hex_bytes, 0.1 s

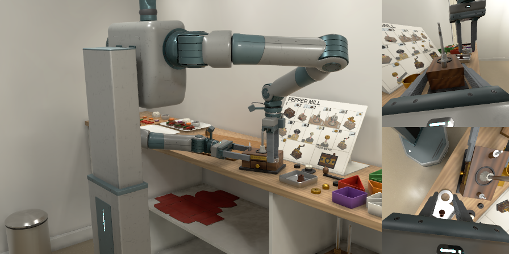R 305 517 1705, 0 100 1, 47 -1 88, 47. L 243 549 1862, 88 8 -48, -48 0 -88, 100. Base. Camera 607, -1 22 98, 100 3 0

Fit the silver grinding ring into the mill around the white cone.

80E815739800800800BBA8008008008008008004C2800800800
